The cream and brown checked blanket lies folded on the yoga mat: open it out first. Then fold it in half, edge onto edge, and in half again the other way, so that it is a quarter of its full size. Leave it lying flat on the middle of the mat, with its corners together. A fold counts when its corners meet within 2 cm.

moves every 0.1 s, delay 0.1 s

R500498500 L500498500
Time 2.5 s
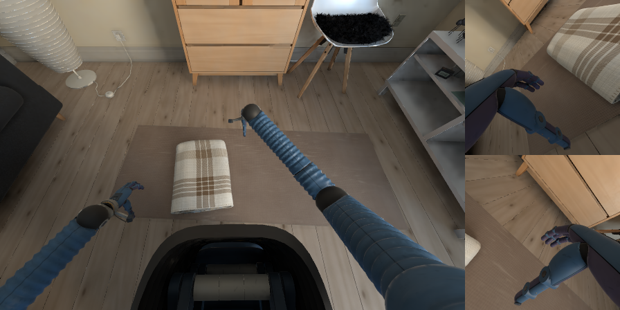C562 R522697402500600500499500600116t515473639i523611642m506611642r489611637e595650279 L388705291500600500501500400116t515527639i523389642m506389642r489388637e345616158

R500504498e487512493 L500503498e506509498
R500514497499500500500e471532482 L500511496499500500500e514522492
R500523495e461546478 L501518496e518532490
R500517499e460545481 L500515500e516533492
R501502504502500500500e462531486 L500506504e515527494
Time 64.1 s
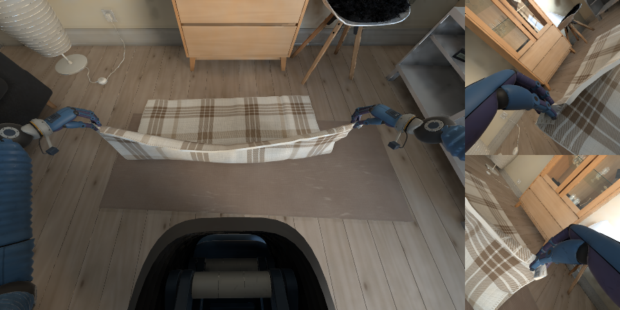C565 R639652354482593532453463580007t514529645i515551643m505552641r489545637e694560213 L354653352524589538452545425008t513478645i522455643m505455643r490456638e355640200

R502521474498499499500 L500524475
R501522474 L499522476499501501500
R501520475 L499521476499501501500r500505498
R501521475499500499500 L500521476e511506481
R501527469 L500528470498501501500e514506476
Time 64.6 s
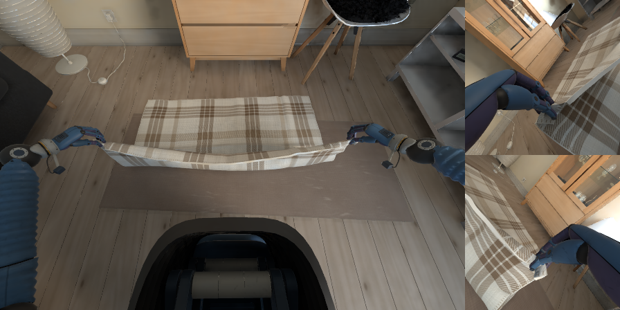C565 R639665340483594530452465581007t514529645i515551643m505552641r489545637e693564206 L354666339523590536450543425008t513478645i522455643m505455643r489456637e359643188

R500534461498500499500 L500536461
R500540455 L500541456498500501500
R500541455498500499500e488531463 L500542455498500501500
R501542454e486530463 L499542455498501501500r501505498
R501541455498500499500e483530463 L499543455
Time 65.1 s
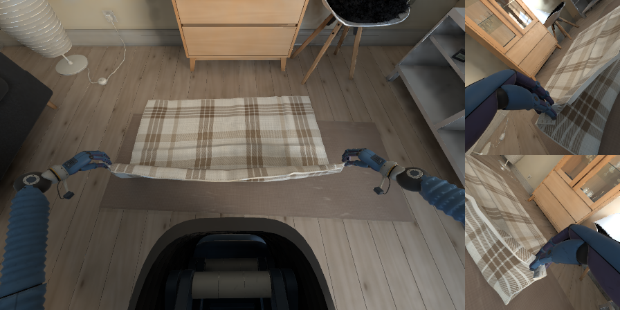C565 R640685320484595528452468582007t514529645i515551643m505552641r489545637e689578188 L354686318523592533449540424008t513478645i522455643m505455643r489457637e369646171

R501543455498500499500e480532461 L500543455498501501500
R500541456498500499500e477532462 L500542456498501502500
R500542454498500499500e474531461 L500544455
R501541455498500499500e472529463 L500543455498501501500
R501542455498500499500e471528466 L500542455498501501500
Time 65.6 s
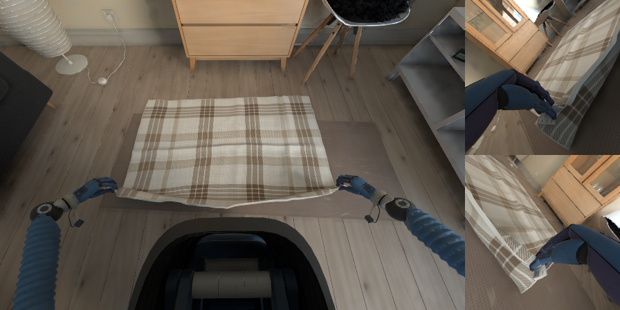C565 R640709296485596526452470582007t514529645i515551643m505552641r489545637e676596166 L354710294521593531447538424008t513478645i522455643m505455643r489457637e381647156

R501542456498500498500e470527468 L499542455498501501500
R500537460e472523473 L500538460
R500531466498500499500e476518479 L500532467498500501500
R500522476e482513486 L500522476
R500514484e489508492 L500515484499501501500
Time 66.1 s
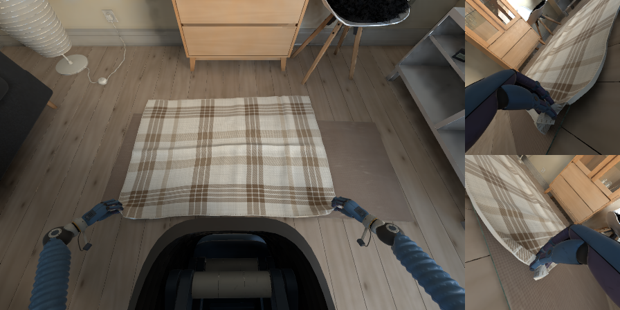C565 R641730274487596523451473583007t514529645i515551643m505552641r489545637e660610149 L354731272521594529446535424008t513478645i522455643m505455643r489457637e390647147

R501506492e496502497 L500507492
L500502497
hold
R500499499
R500498499
R498492504 L499493504
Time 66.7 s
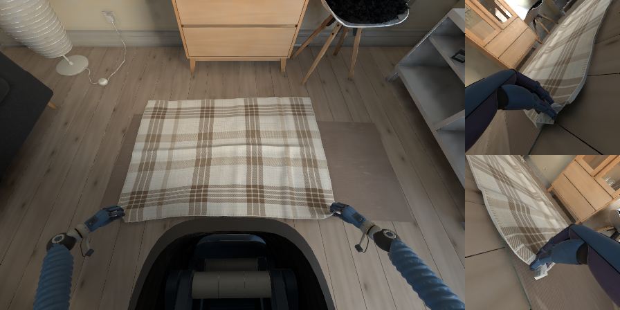C565 R641735270487597523451474583007t514530645i515551643m505552641r489545637e656613147 L354736268520594528445535424008t513478645i522455643m505455643r489457637e391647146

R497485511500499500500 L496485510
R494475521501498501500e517488514 L493475518
R491466528502497501500e522484519 L490466525
R489458535502496502500e527480524 L488459531501500499500
R489455538502495502500e528479529 L486455533502499499500
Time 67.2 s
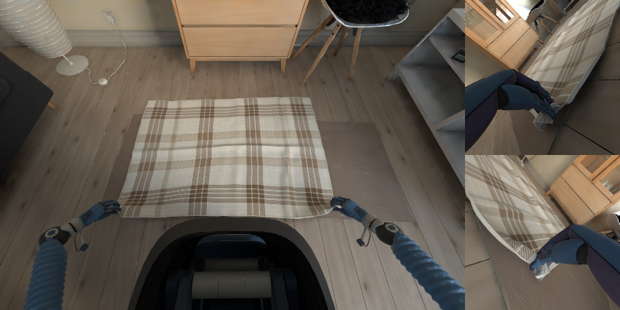C565 R638726278486596524449472581007t514530645i515551643m505552641r489545637e663608152 L351726275520594528445534424008t513478645i522455643m505455643r489457637e386646148

R488453539502495502500e527478531 L486452535
R488452539503495502500r500500501e525478532 L485450536501500499500
R488453539503496502500e523478532 L485452535501500499500
R488453540503496502500e521479533 L485452535
R488452540503495502500e518481534 L485450535502499500500
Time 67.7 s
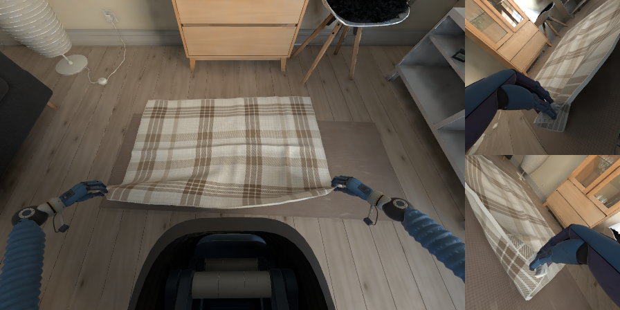C565 R631701298480594526443467576007t515530645i515551643m505552641r489545637e678595168 L344701293522593530446537424008t513478645i522455643m505455643r489457637e373642156

R488453539502495503500e516483534 L485451535502499499500
R487452539502495503500e514484533 L485450535502500499500
R488452538503496502500e512484531 L485449533502500499500
R489449536504496503500e509486527 L485446529503499499500
R489447532504496504500e507488522 L486445526503499499500
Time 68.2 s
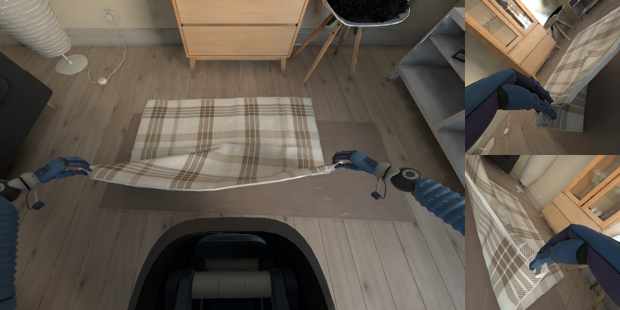C565 R624677320474592528439462569007t515530645i515551643m505552641r489545637e687584186 L337676312524592532447540425008t513478645i522455643m505455643r489456638e360638169

R490445528504496504500e505491516 L486443523503499499500
R491444524505497504500e503494511 L487442520504499498500
R491442519506497505500e502496505 L488440515505498498500
R491441515506497506500e500501502 L489439511505498498500
R492439511506498507500e498506496 L490438506505499497500
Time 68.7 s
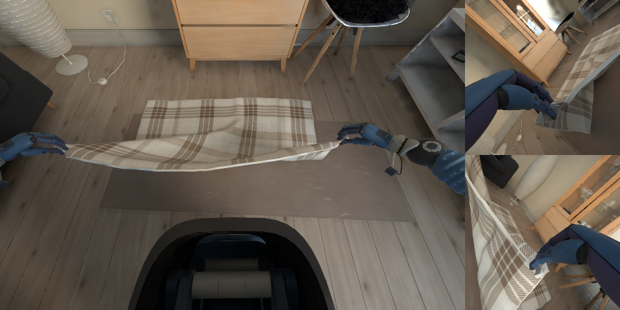C565 R618648335466588534437452561006t516531645i515552643m505552642r489545637e690578194 L331646324526589538450546427008t513478645i523455643m505454643r489456638e350631179

R493438507507499507500e497508493 L490438503506499497500
R495438503507499508500e496510490 L491437500506498497500
R495439499507499508500e495513489 L491437497506498496500
R495438497508499508500e494513490 L492437495507498496500
R495439497508499508500e495514491 L492439495507498497500
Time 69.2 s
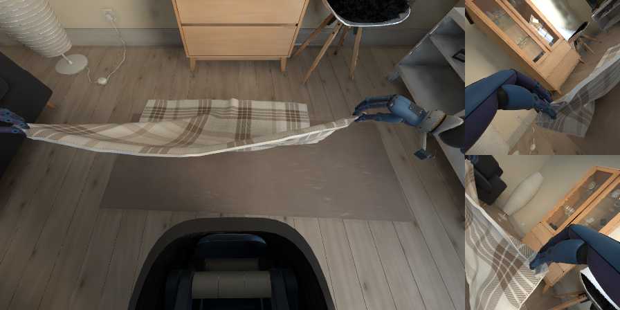C565 R614614339454578543443437553006t516532645i515552644m505553642r489545638e688580190 L327614326530583547455556430008t513477644i523454643m506454644r489456638e343626183

R495437497507499509500e495513497 L493437495506499497500
R496440496507499509500e496512499 L493438495506499496500
R496438495508499508500t502534494e496511501 L493437494507498496500
R496438494507499508500i504476488e497510503 L493438491507498496500
R496438491507499508500e498507503 L493438488507498497500
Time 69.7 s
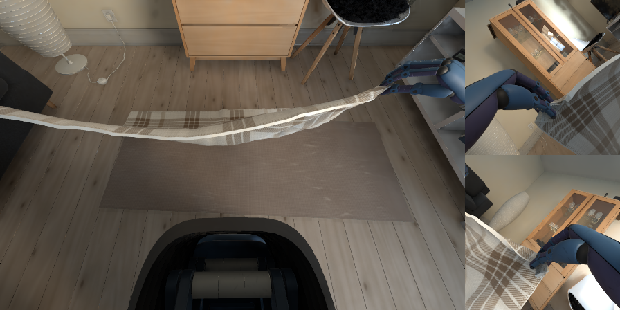C565 R611582337443564552452423543006t516532644i515553644m505553643r489546638e686586187 L324582324534575557461566436008t513477644i523454644m506453644r489456638e338620188

R497440487507499508500e495515503 L494439486507498497500
R497441483506498507500e493521505 L495440482507498496500
R498441479505497507500e495515505 L496441479506498496500
R499442475505497507500m500489494e497508502 L497443476506498497500
R499444471505497506500e498504499 L498445473507498497500m500513492
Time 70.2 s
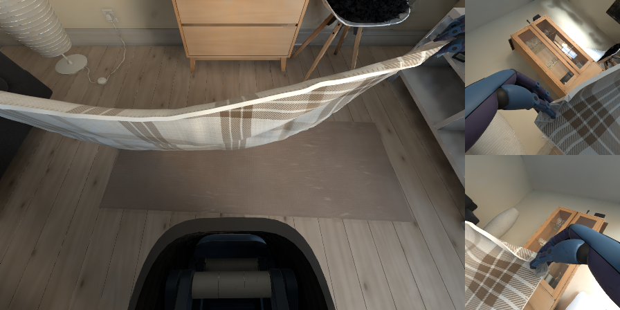C565 R608549331435551556461414533005t515533645i514553644m505553643r489546638e685591189 L321549317537566566469576443008t513476644i523454644m506453644r489456638e333614191

R500446468504497505500e499502498 L498446469507498497500r501506497
R500447466504497505500e497509504 L498447467506498497500
R501448465504497505500e496513508 L498447466506497497500i494523487m498514491
R501449465503496505500e498507508 L499448466507497497500t504462495
R501451467503496504500e501499506 L499451468507498498500
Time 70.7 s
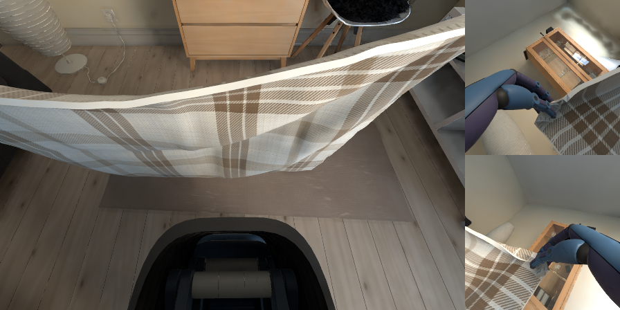C566 R607520314428541556467409525005t516533645i514553644m505554643r489546638e684594189 L320521301537556574475583450008t513476644i523453644m507453645r490457638e330609193

R501457471503497504500e502496505 L499457472505499498500i493523488
R501467478502498503500e503496504 L499467479504499498500
R501476484501498503500r500498499e502497504 L499477485503499498500t504461495
R501485491e501500503 L500486491
R502493496e500501502
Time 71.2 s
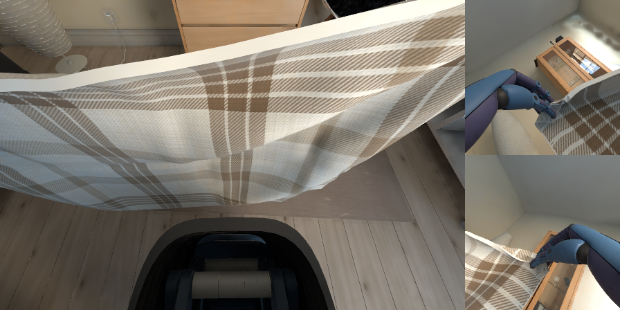C565 R606501300424536553470407521005t516534645i514553644m505554643r489546638e685592192 L319502289537548580480588456007t513476644i524454644m506453645r490457638e327604194

Re500502501 L500497499
hold
hold
hold
hold
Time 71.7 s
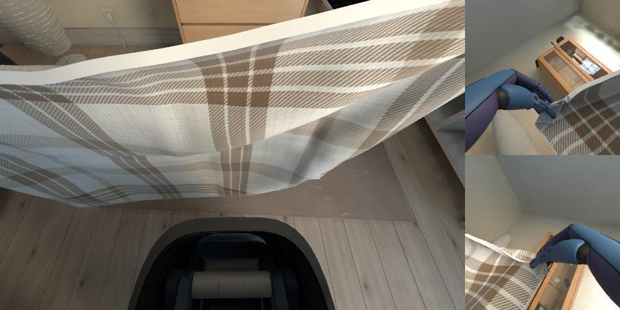C565 R607499299423535553471406520005t516534645i514553644m505554643r489546638e685591192 L319500288537548580481588456007t513476644i524454644m506453645r490457638e326603194

hold
hold
hold
hold
hold
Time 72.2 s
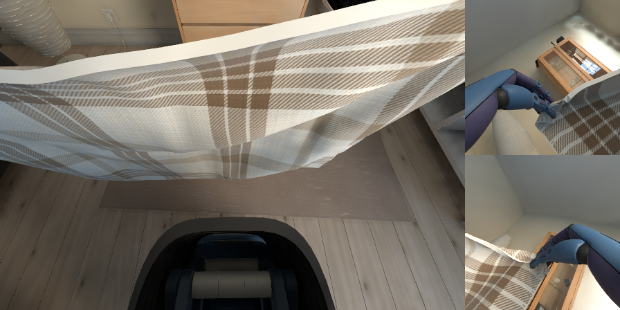C565 R607499299423535553471406520005t516534645i514553644m505554643r489546638e685591192 L319500288537548580481588456007t513476644i524454644m506453645r490457638e326603194

hold
hold
hold
hold
hold
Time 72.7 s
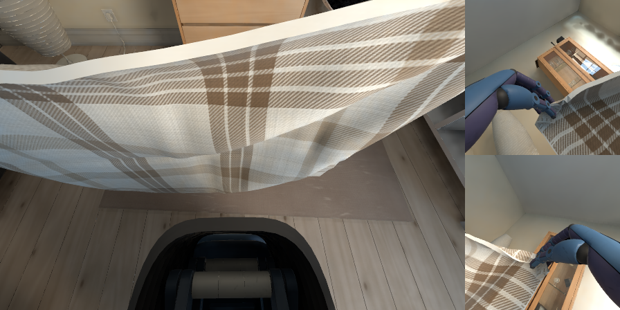C565 R607499299423535553471406520005t516534645i514553644m505554643r489546638e685592192 L319500288537548580481588456007t513476644i524454644m506453645r490457638e326603194

hold
hold
hold
hold
hold
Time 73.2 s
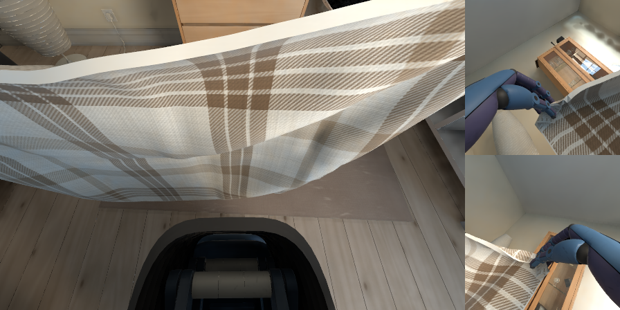C565 R607499299423535553471406520005t516534645i514553644m505554643r489546638e685592192 L319500288537548580481588456007t513476644i524454644m506453645r490457638e326603194

hold
hold
hold
hold
hold
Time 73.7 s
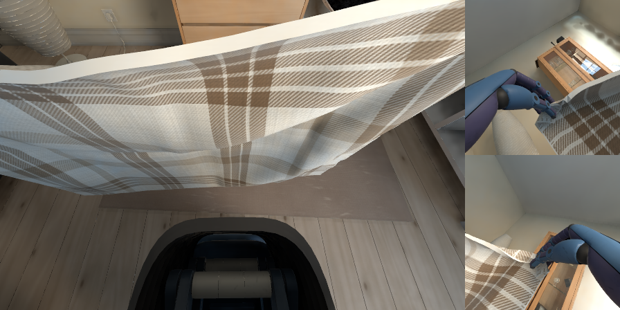C565 R607499299423535553471406520005t516534645i514553644m505554643r489546638e685592192 L319500288537548580481588456007t513476644i524454644m506453645r490457638e326603194

hold
hold
hold
hold
hold
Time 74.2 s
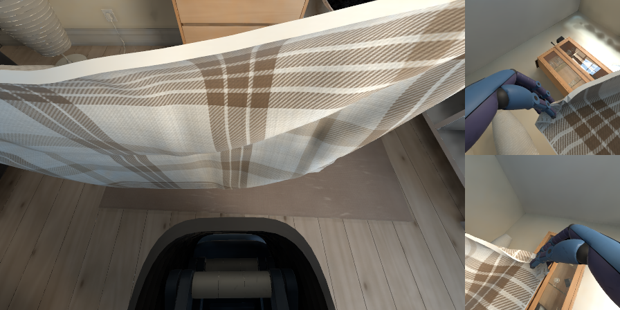C565 R607499299423535553471406520005t516534645i514553644m505554643r489546638e685592192 L319500288537548580481588456007t513476644i524454644m506453645r490457638e326603194

hold
hold
hold
hold
hold
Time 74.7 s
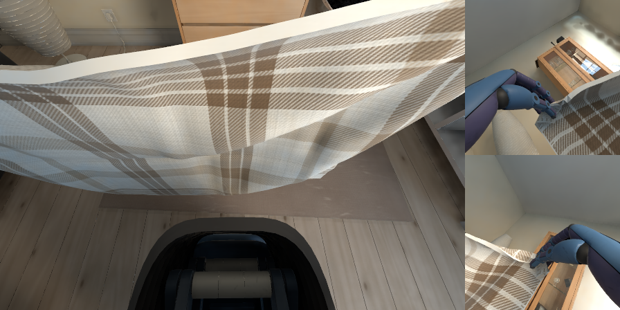C565 R607499299423535553471406520005t516534645i514553644m505554643r489546638e685592192 L319500288537548580481588456007t513476644i524454644m506453645r490457638e326603194

hold
hold
hold
hold
hold
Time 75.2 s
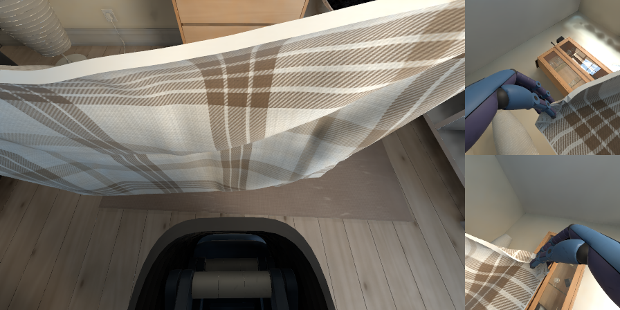C565 R607499299423535553471406520005t516534645i514553644m505554643r489546638e685592192 L319500288537548580481588456007t513476644i524454644m506453645r490457638e326603194

hold
hold
hold
hold
hold
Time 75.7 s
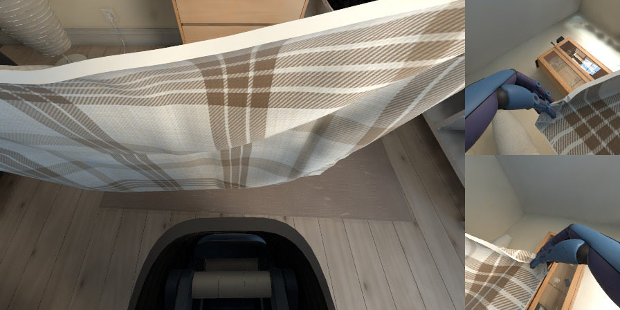C565 R607499299423535553471406520005t516534645i514553644m505554643r489546638e685592192 L319500288537548580481588456007t513476644i524454644m506453645r490457638e326603194

hold
hold
hold
hold
hold
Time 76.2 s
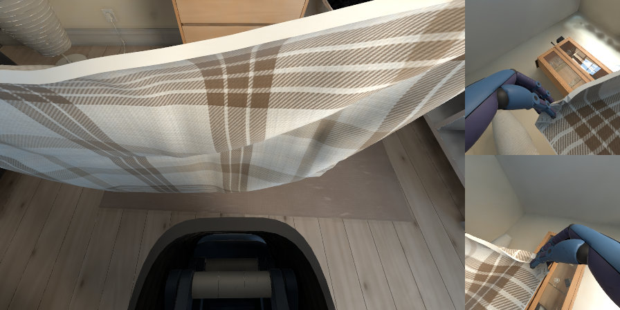C565 R607499299423535553471406520005t516534645i514553644m505554643r489546638e685592192 L319500288537548580481588456007t513476644i524454644m506453645r490457638e326603194

hold
hold
hold
hold
hold
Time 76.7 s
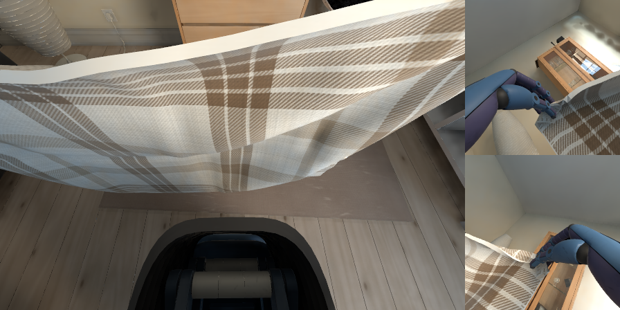C565 R607499299423535553471406520005t516534645i514553644m505554643r489546638e685592192 L319500288537548580481588456007t513476644i524454644m506453645r490457638e326603194

hold
hold
hold
hold
hold
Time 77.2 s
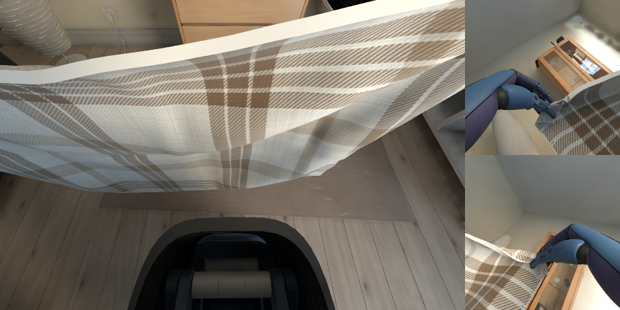C565 R607499299423535553471406520005t516534645i514553644m505554643r489546638e685592192 L319500288537548580481588456007t513476644i524454644m506453645r490457638e326603194

hold
hold
hold
hold
hold
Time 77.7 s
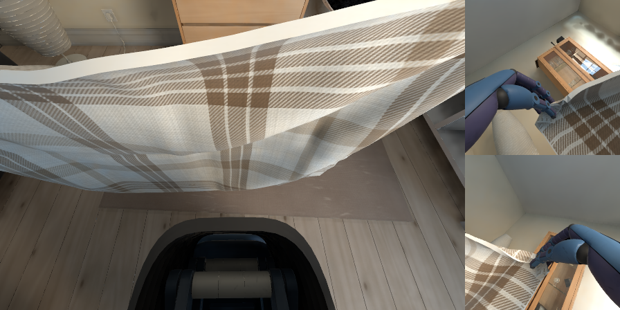C565 R607499299423535553471406520005t516534645i514553644m505554643r489546638e685592192 L319500288537548580481588456007t513476644i524454644m506453645r490457638e326603194

hold
hold
hold
hold
hold
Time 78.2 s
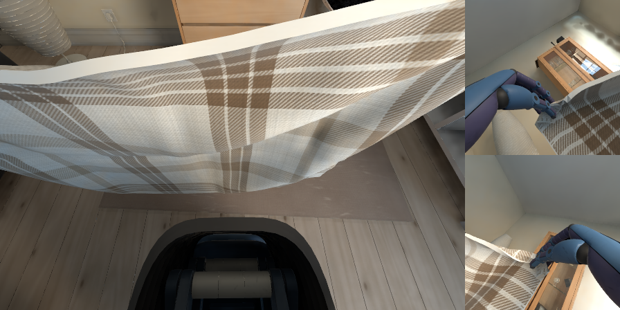C565 R607499299423535553471406520005t516534645i514553644m505554643r489546638e685592192 L319500288537548580481588456007t513476644i524454644m506453645r490457638e326603194

hold
hold
R501509502501500500500 L500509502500500501500
R501522507e490524505 L500522507499500501500
R501535515499500499500e488528505 L500534515498500502500
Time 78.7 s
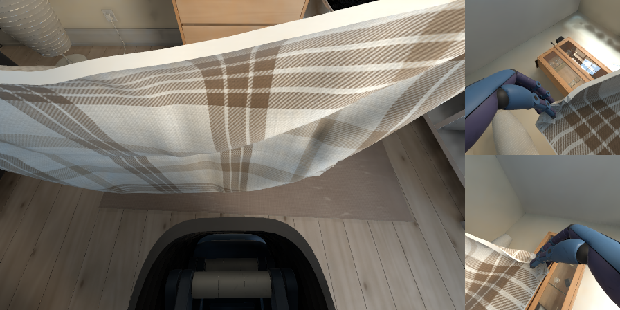C565 R607501300423535553471406520005t516534645i514553644m505554643r489546638e684593192 L319502289537548580480588456007t513476644i524454644m506453645r490457638e327604194

R501541523498500498500e491520500 L501540524497500502500
R501545533498501497500e495509501 L501544533496500502500
R501546540498502496500e499502505 L500544539495499503500
R501545543497502496500e502497508 L500544543495499503500
R501545543497502496500e504494511 L500544544495500503500
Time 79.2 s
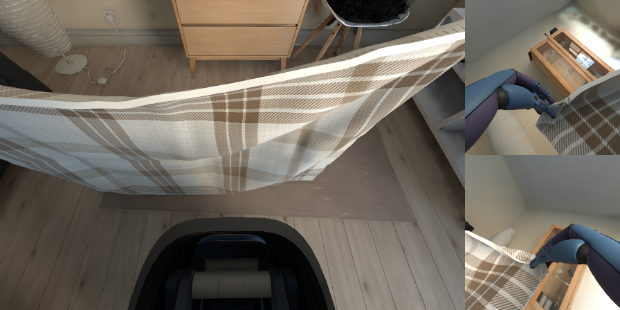C565 R606524315425541553467409523005t516533645i514553644m505554643r489546638e681601194 L319525304535555576477584450008t513476644i524454644m506453644r490457638e332612193

R500545543497502495500e505493514 L500545543495500503500m499514492
R500546544497502495500e506491516 L500545544495499503500
R501544544497503495500e506489518 L500543544495499503500
R501545544496504495500e506487519 L500544543495499503500
R500545543495505495500t502534493e507485520 L500544543496499503500
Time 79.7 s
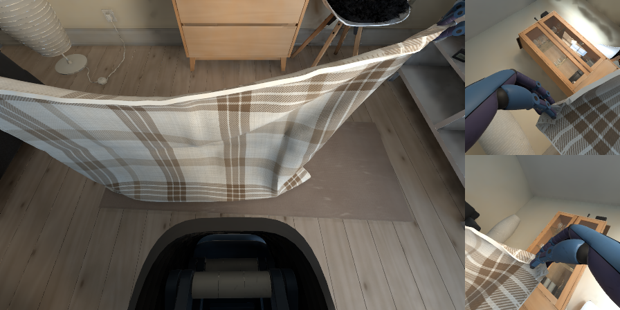C565 R606550339431550552460413530005t516533645i514553644m505553643r489545638e683598202 L319551327533563570474577442008t513477644i524455644m506454644r490458637e332613194

R500545543495505495500e507484522 L500544544496499502500
R500545543495506495500e507484525 L499545544496498502500
R500544543495507495500t502534494e506483527 L499544543497498502500
R500545543494508495500e504484529 L500545543497497502500
R501543543494509494500e499493532 L500543544497497502500
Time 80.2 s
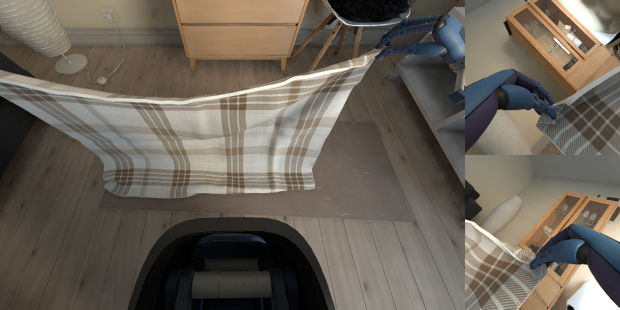C566 R606576362440560552457420542006t515532644i514553644m505553642r489545638e686590214 L319577351530570565473572436008t513478644i523455643m506454644r490458637e331612202

R501544543494509494500e495502534 L499543543497497503500
R500545544494509495500e494502536 L499545543
R500543544494509495500 L500544543498498502500
R500543543494509494500 L500544544497497502500
R500544543494509494500r501499500 L499543544497497502500
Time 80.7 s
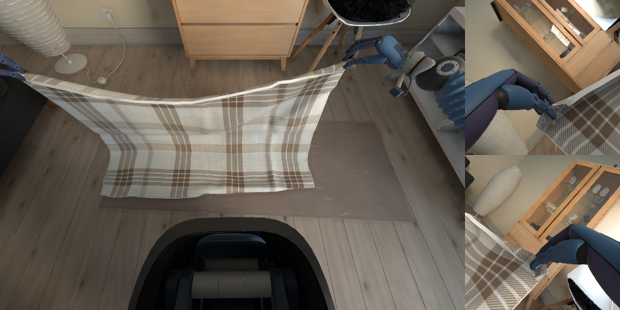C566 R606602386454572552457431558006t515532644i515552644m505553642r489545638e684589232 L319603375526574562473567431008t513478644i523456643m506454644r490458637e333614216

R500544544494509494500 L499544544497497502500
R500544544494509494500 L499544544497497502500
R500543544494509494500e478512542 L500543543497497502500
R500543544494509494500e473517541 L500543543497497502500
R500541542494509495500e469521539 L499541541497497502500
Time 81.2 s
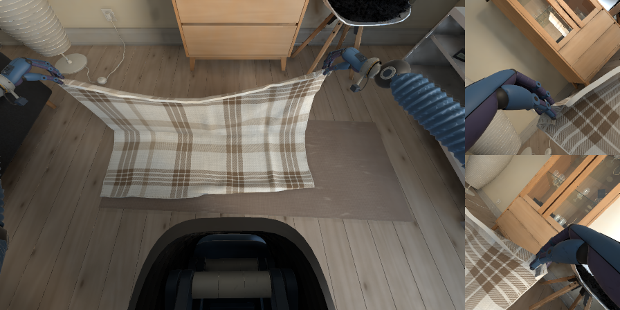C566 R606628410469582548460443571006t515531645i515552643m505553642r489546638e675593254 L319629398522578559475563426008t512478644i523456643m506454644r490458637e341619239

R500536536495508495500 L500535536498498502500
R501529530496507496500 L500527529498498502500
R502519521497505497500 L500518520
R501510513498503498500 L499510512499499502500t505459495
R501503505 L500504505
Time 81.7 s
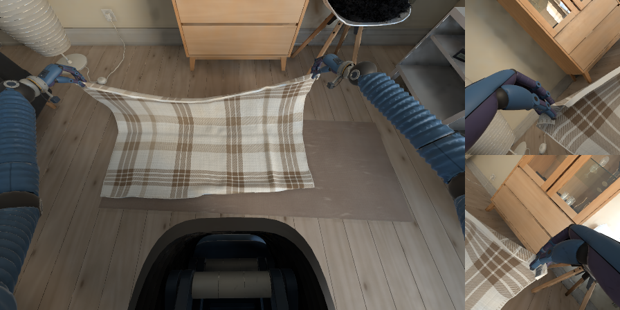C566 R606647427481588544465452581007t514531645i515552643m505552642r489546638e661602269 L318648416519581556476559423008t512478644i523456643m506454643r490458637e352620259

R501500501500501499500
hold
L500496499
hold
hold
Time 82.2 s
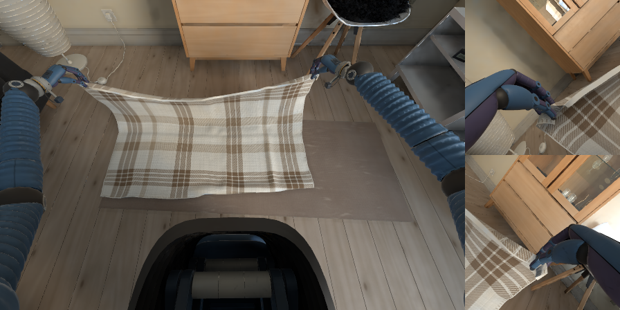C566 R606649429483588543466453582007t514531645i515551643m505552642r489546638e660603271 L318650417518581556475559423008t512478644i523456643m506454643r490458637e353620261

hold
hold
hold
hold
hold
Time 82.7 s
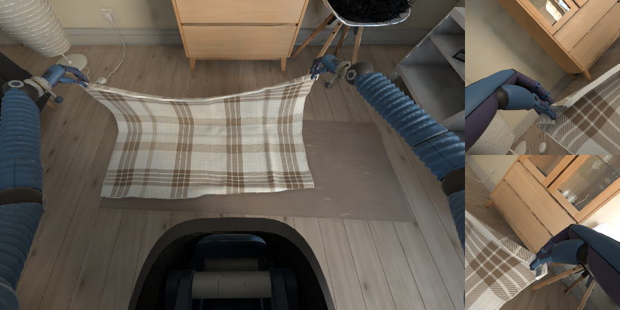C566 R606649429483588543466453582007t514531645i515551643m505552642r489546638e660603271 L318650417518581556475559423008t512478644i523456643m506454643r490458637e353620261

hold
hold
hold
hold
hold
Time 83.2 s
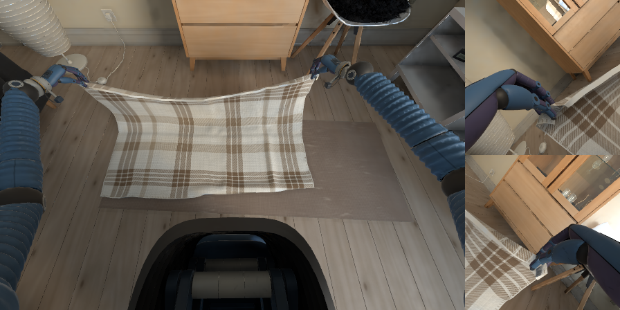C566 R606649429483588543466453582007t514531645i515551643m505552642r489546638e660603271 L318650417518581556475559423008t512478644i523456643m506454643r490458637e353620261

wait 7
R500487503501501500500 L501494500
R500474508501501501500 L501490501
R500462512502501501500 L501487501
R500455515503501501500 L502486501501499500500
R499452516503501501500 L503485502
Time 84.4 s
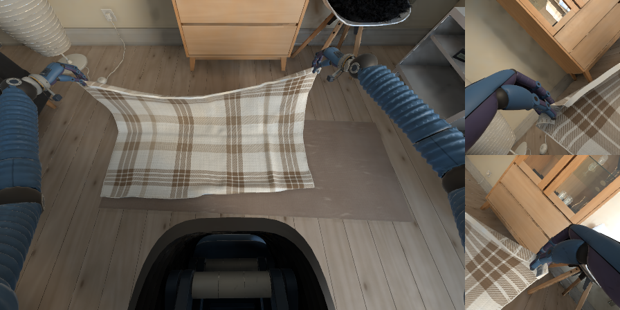C566 R606640432482587545467452581006t514531645i515551643m505552642r489546638e660601273 L319647418518581556475559423008t512478644i523456643m506454643r490458637e352619261

R500450516503501501500e496487517 L503483503501500500500
R500450516503501501500e496485517 L503480503
R500449516503501501500 L503480502
R500449516503501502500 L503481502501500500500
R500450516504501502500 L503483502
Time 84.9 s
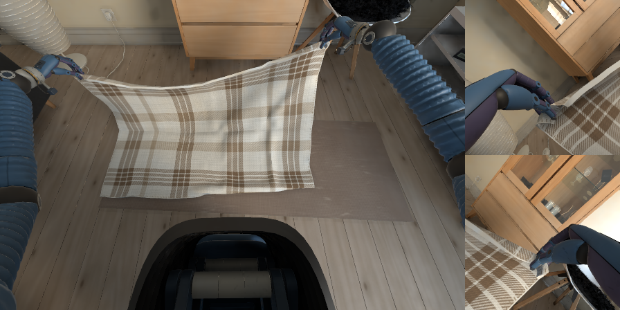C566 R605614441481585550469447579006t514531645i515552643m505552642r489546638e658594280 L320639419518580557476560424008t512478644i523456643m506454643r490458637e351617261

R499451516504501501500 L503486502
R500454515503501501500 L502486502
R501463511 L501488501501500500500
R500474507502500501500e494492510 L501491500
R500486504e496496506
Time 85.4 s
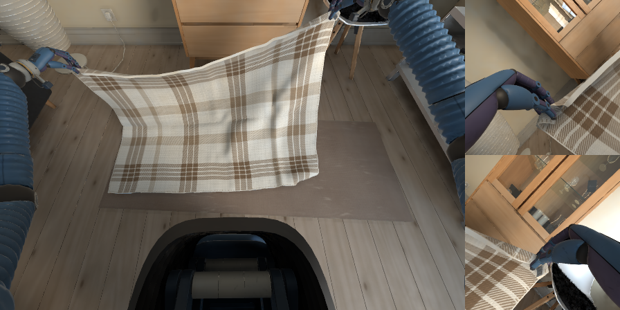C566 R605591450480582554471443577006t514531645i515552643m505553642r489546639e655587289 L321633421519579558476561425008t512478644i523456643m506454644r490458637e350616262

L501495499
hold
hold
hold
hold
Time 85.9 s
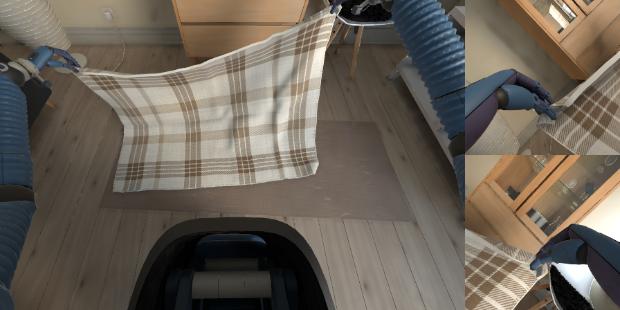C566 R604588451480581554471442576006t514531645i515552643m505553642r489546639e654586290 L322632421519579558476561425008t512478644i523456643m506454644r490458637e350616262

hold
hold
hold
hold
hold
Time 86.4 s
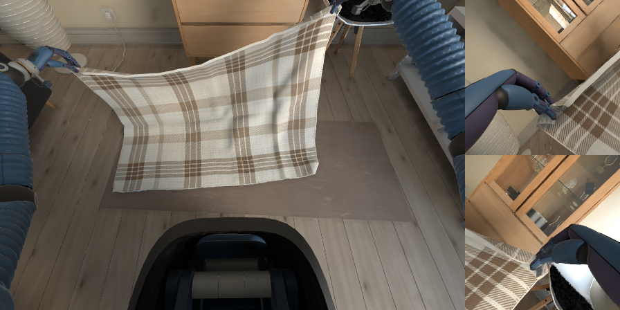C566 R604588451480581554471442576006t514531645i515552643m505553642r489546639e654586290 L321632421519579558476561425008t512478644i523456643m506454644r490458637e350616262

hold
hold
hold
hold
hold
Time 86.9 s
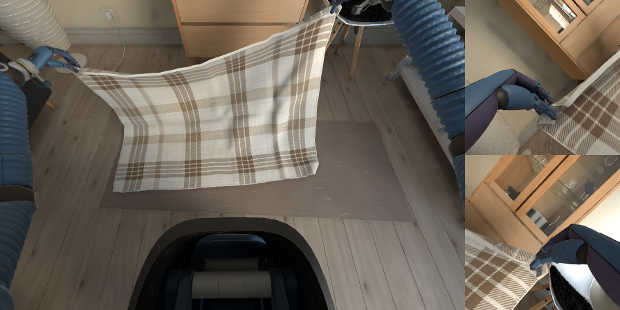C566 R604588451480581554471442576006t514531645i515552643m505553642r489546639e654586290 L322632421519579558476561425008t512478644i523456643m506454644r490458637e350616262

hold
hold
hold
hold
hold
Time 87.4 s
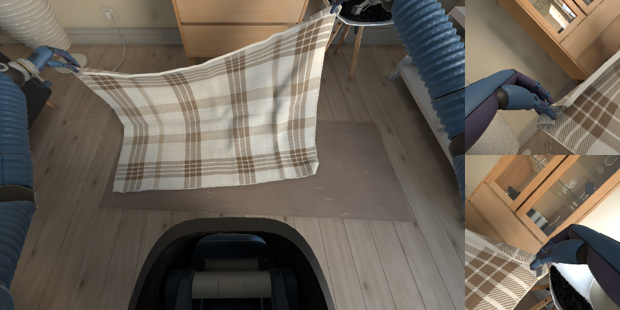C566 R604588451480581554471442576006t514531645i515552643m505553642r489546639e654586290 L322632421519579558476561425008t512478644i523456643m506454644r490458637e350616262

hold
hold
hold
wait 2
R496495495 L494488497
R490492490501500500500 L486477494
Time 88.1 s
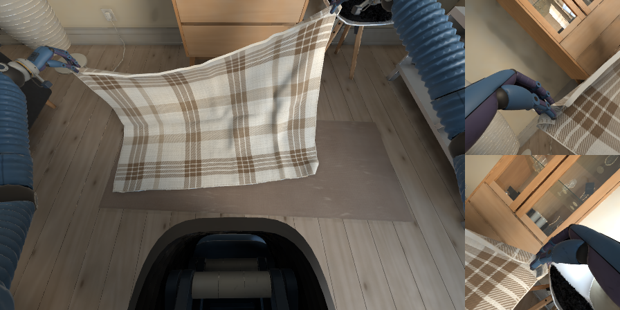C566 R604588451480581554471442576006t514531645i515552643m505553642r489546639e654586290 L321632421519579558476561425008t512478644i523456643m506454644r490458637e350616262

R484489485502499500500 L479465491501500500500e488484500
R479488483502499501500 L475459488502501500500e487481500
R475488481502499501500 L472455487502501500500e487480501
R474486480502498501500 L472454488e488479503
R474486479501498501500 L472454488501501500500e489478504
